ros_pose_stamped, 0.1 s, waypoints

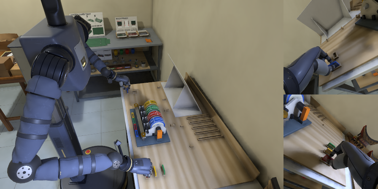R 401 -326 45, 22 3 -98, 97 13 22, 0, tips 15 39 124, 16 56 125, 7 45 63, -10 42 56, -22 42 51. L 299 360 46, 22 3 -98, -97 -13 -22, 0, tips 15 -38 123, 16 -55 124, 7 -45 63, -10 -42 56, -22 -42 51. Base. Camera 358 -786 891, 4 78 -62, 100 -5 -1
right_pose: {position: {x: 0.4012, y: -0.3261, z: 0.0453}, orientation: {x: 0.655, y: 0.748, z: 0.083, w: 0.073}}
right_gripper: {position: 0.0000}
right_thumb: {thumb_x: 0.0152, thumb_y: 0.0388, thumb_z: 0.1242}
right_index: {index_x: 0.0161, index_y: 0.0556, index_z: 0.1252}
right_middle: {middle_x: 0.0067, middle_y: 0.0449, middle_z: 0.0626}
right_ring: {ring_x: -0.0103, ring_y: 0.0419, ring_z: 0.0562}
right_little: {little_x: -0.0218, little_y: 0.0418, little_z: 0.0510}
left_pose: {position: {x: 0.2993, y: 0.3604, z: 0.0464}, orientation: {x: -0.748, y: 0.654, z: -0.073, w: 0.084}}
left_gripper: {position: 0.0000}
left_thumb: {thumb_x: 0.0154, thumb_y: -0.0379, thumb_z: 0.1234}
left_index: {index_x: 0.0164, index_y: -0.0547, index_z: 0.1242}
left_middle: {middle_x: 0.0065, middle_y: -0.0450, middle_z: 0.0631}
left_ring: {ring_x: -0.0097, ring_y: -0.0425, ring_z: 0.0561}
left_little: {little_x: -0.0216, little_y: -0.0415, little_z: 0.0512}
base: {forward: 0.0000, left: 0.0000, turn_left: 0.000}

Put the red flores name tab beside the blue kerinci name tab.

right_pose: {position: {x: 0.4019, y: -0.3263, z: 0.0470}, orientation: {x: 0.656, y: 0.748, z: 0.079, w: 0.067}}
right_thumb: {thumb_x: 0.0161, thumb_y: 0.0507, thumb_z: 0.1203}
right_index: {index_x: 0.0179, index_y: 0.0453, index_z: 0.1211}
right_middle: {middle_x: 0.0067, middle_y: 0.0449, middle_z: 0.0625}
right_ring: {ring_x: -0.0096, ring_y: 0.0413, ring_z: 0.0566}
right_little: {little_x: -0.0212, little_y: 0.0412, little_z: 0.0511}
left_pose: {position: {x: 0.2999, y: 0.3600, z: 0.0482}, orientation: {x: -0.749, y: 0.655, z: -0.068, w: 0.079}}
left_thumb: {thumb_x: 0.0164, thumb_y: -0.0465, thumb_z: 0.1204}
left_index: {index_x: 0.0173, index_y: -0.0482, index_z: 0.1220}
left_middle: {middle_x: 0.0065, middle_y: -0.0450, middle_z: 0.0636}
left_ring: {ring_x: -0.0100, ring_y: -0.0417, ring_z: 0.0572}
left_little: {little_x: -0.0212, little_y: -0.0413, little_z: 0.0518}
base: {forward: 0.0000, left: 0.0000, turn_left: -0.001}
